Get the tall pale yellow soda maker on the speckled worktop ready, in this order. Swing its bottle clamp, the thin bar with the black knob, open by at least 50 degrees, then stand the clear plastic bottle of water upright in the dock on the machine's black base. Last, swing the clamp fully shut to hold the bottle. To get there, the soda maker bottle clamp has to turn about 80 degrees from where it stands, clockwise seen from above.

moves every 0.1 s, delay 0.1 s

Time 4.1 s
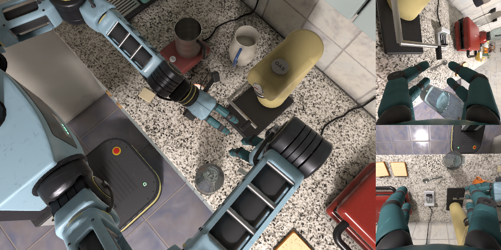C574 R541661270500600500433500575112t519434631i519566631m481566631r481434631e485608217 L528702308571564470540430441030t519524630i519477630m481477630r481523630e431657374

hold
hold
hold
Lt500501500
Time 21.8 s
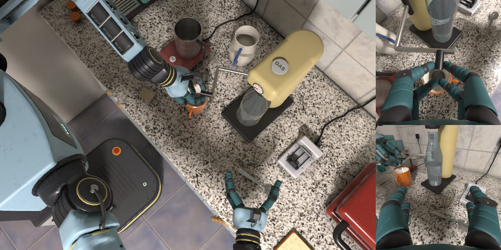C574 R546711268518530594598500481112t519434631i519566631m481566631r481434631e484641194 L510713333559581498488506401011t519515631i519487630m481493628r481507628e424638380

L511499474483486496500i502507498m500501500r500499500
L512499475483486496500t500495498i502505498m500499500r500501500
L513499477482486497500i502506498m500501500r500499500
L514498478482487497500i502505498m500499500r500501500
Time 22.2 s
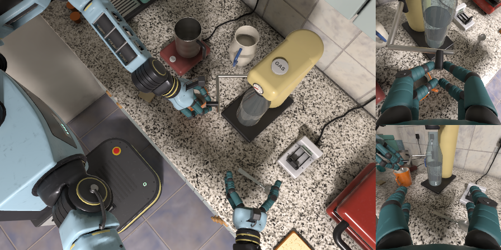C574 R546711268518530594598500481112t519434631i519566631m481566631r481434631e484641194 L514713323563577492506485401011t518515631i519487630m481493628r481508628e427644378

L515498479482487498500i502507498m500501500r500499500
L517498479482487498500i502506498m500499500r500500501
L518498480481487499500i502507498m500501500r500499500
L521498481481488499500t500495498i502507497m500501499
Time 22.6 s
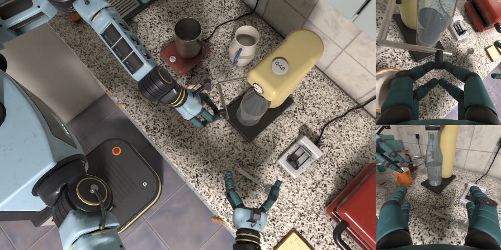C574 R546711268518530594598500481112t519434631i519566631m481566631r481434631e484641194 L521712314566574485523462411011t518514631i519487630m481492628r481508628e431652373

L522498482481489499500i501507497
L524498483481490499500t500493498i501509497m500503499r500497499
L526497485481491499500i501508498
L524497488483493499500i501508498
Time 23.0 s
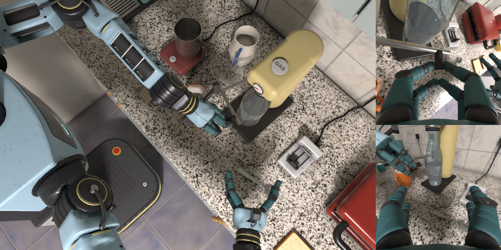C574 R546711268518530594598500481112t519434631i519566631m481566631r481434631e484641194 L528712308568570479533445424011t518514631i519487630m481493628r481508628e433657369

L521497491486494499500i501508498
L516498495490496499500i501509497
L512497497492497499500
L508498499495498499500
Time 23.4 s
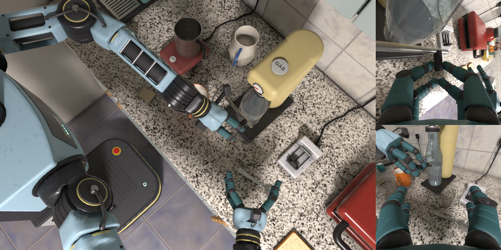C574 R546711268518530594598500481112t519434631i519566631m481566631r481434631e484641194 L537711304570566472539432438010t518513631i519487631m481493628r481507628e435663363

L505498500497499499500
L502498500
L500498500499500499500
hold
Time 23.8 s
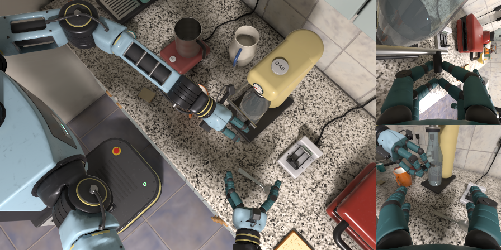C574 R546711268518530594598500481112t519434631i519566631m481566631r481434631e484641194 L539711303570564470540429442010t518512630i519486631m481493628r481507628e436664360

hold
hold
L501498501
L502498501499500500500
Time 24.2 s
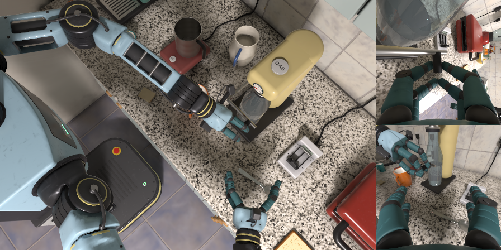C574 R546711268518530594598500481112t519434631i519566631m481566631r481434631e484641194 L539711303571564469540428443009t518511630i519486631m481493628r481507628e436664361

L502498500t500498499i501510496
Li501510496
Li501511496
Li501511496
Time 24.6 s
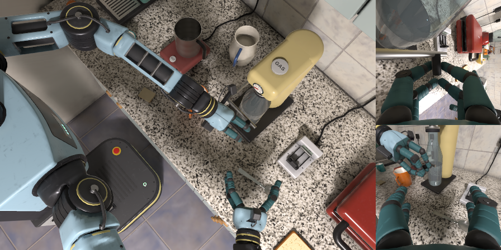C574 R546711268518530594598500481112t519434631i519566631m481566631r481434631e484641194 L541711303570564469541428444008t518510629i519486631m481493628r481507628e436665359

hold
Li500508497m500501499r500499499
L498497500i500503499m500501500r500499500
L497496501t500501500i500499500m500499500r500501500
L494493502t500504500i500497500m500497500r500503500
L489491504t500501500i500501499m500499500r500501500
L482485504t500503500i500500499m500497500r500503500e496487517
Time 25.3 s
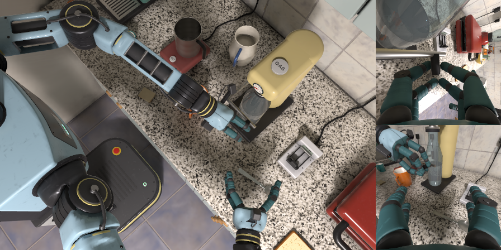C574 R546711268518530594598500481112t519434631i519566631m481566631r481434631e484641194 L540710304570564469540428444015t518512629i519481632m481492628r481509628e436664360

L475481502t500506501i500498499m500493501r500507501
L469477494t500520501i500484499m500478502r500521502
L466476485t500508501i500495500m500490502r500510502
L465477477t500515501i500486500m500482502r500518502
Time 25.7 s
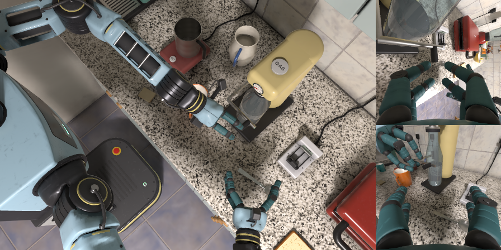C574 R546711268518530594598500481112t519434631i519566631m481566631r481434631e484642194 L530702303571563469540428444037t518525631i519472631m481478630r481522630e433658369

L466479473t500505500i500496500m500492501r500508501
L472483476t500517501i500485500m500481501r500519501
L479487482t500524500i500476500m500474500r500526500
L487493490t500533500i500471501m500465500r500535500
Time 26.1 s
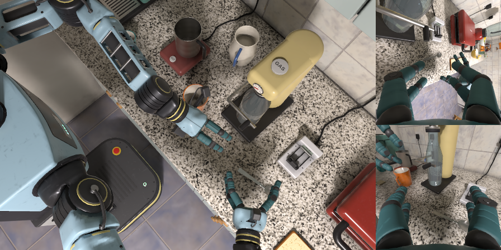C574 R546711268518530594598500481112t519434631i519566631m481566631r481434631e484642194 L520696295571563469540428444064t518540632i519460632m481462632r481538632e432654371

Li500474499
Li500483499
Lt501505500m500493499
Lt501502500
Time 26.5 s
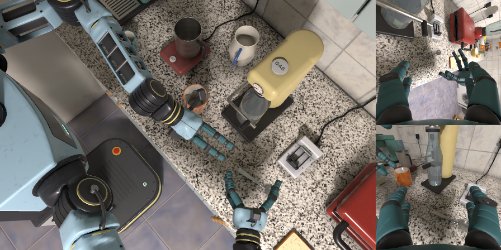C574 R546711268518530594598500481112t519434631i519566631m481566631r481434631e484642194 L519696294571564469540428444112t518565631i519436631m481435631r481565632e432654371

hold
hold
hold
hold
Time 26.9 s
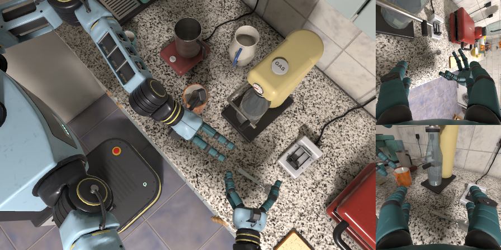C574 R546711268518530594598500481112t519434631i519566631m481566631r481434631e484642194 L519696293570564469540428443112t519566631i519434631m481434631r481566631e432654371

hold
hold
hold
hold
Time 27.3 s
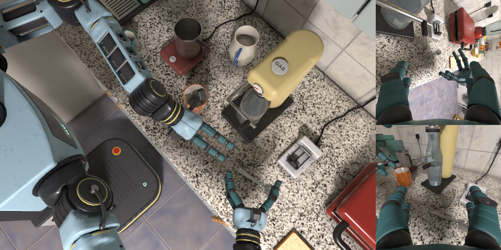C574 R546711268518530594598500481112t519434631i519566631m481566631r481434631e484642194 L519696293570564469540428443112t519566631i519434631m481434631r481566631e432654371

done
